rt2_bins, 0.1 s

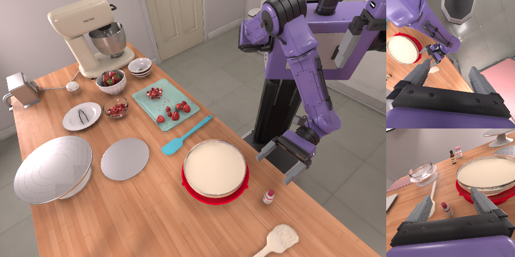R 576 -178 1029, 66 -69 -30, -75 -65 -14, 94. L 459 -34 1318, 0 0 -100, 0 100 0, 94. Camera 883 -318 1593, -61 -17 -78, -15 98 -10

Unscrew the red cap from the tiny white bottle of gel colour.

0 126 134 121 124 132 135 0 128 128 128 128 128 128 0
